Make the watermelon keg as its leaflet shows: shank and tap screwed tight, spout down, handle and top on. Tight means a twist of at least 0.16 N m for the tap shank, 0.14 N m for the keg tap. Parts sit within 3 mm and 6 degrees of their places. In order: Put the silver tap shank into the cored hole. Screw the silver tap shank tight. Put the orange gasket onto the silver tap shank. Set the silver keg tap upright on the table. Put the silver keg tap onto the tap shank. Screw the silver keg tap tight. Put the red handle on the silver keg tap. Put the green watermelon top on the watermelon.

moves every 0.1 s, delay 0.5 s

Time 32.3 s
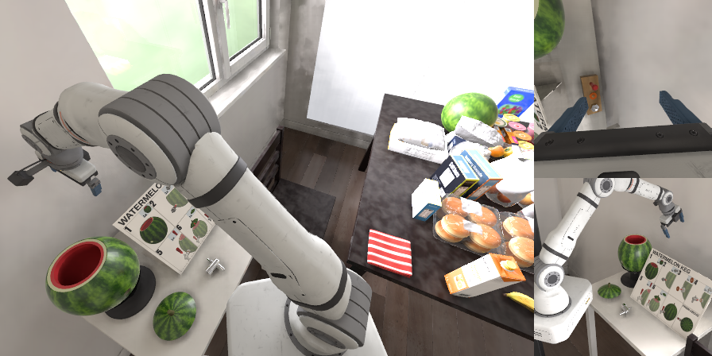C550 R371616355454587519420450534110e476534304 E490550

R520501530500506500500 B504469557
R522501530500506500500 B504469560
R522499525500505500500 B505469561
R521499524500505500500 B505471559
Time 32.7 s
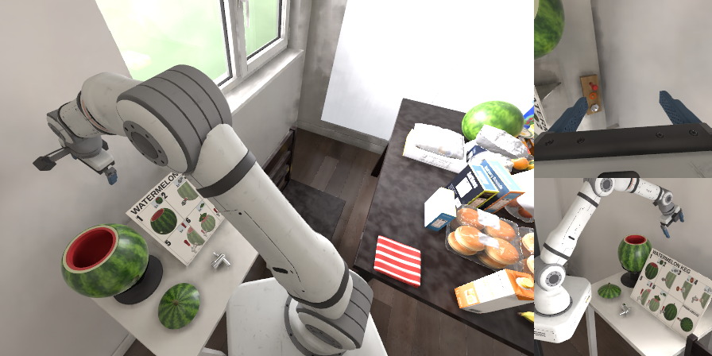C550 R378616365455587522423450540110e479533308 E490550

R521501527500505500500 B504471561
R523500524500506500500 B504471557
R527498526501507500500 B504473552
R529501532500507500500 B505474551
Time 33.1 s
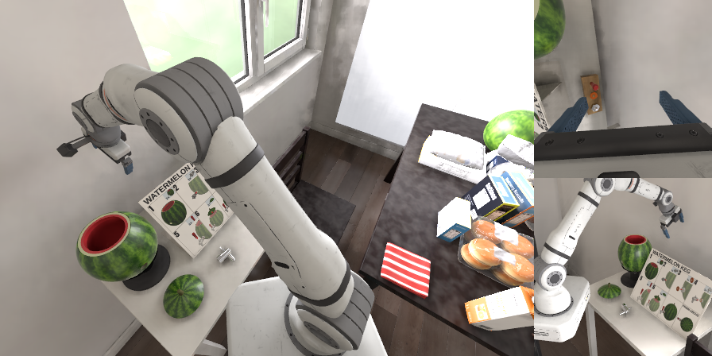C550 R385617375457587525426450545110e482533311 E490550

R528501530500506500500 B505474552
R527499525500506500500 B506475555
R524500520500506499500 B506475554
R524500521500506499500 B505476552
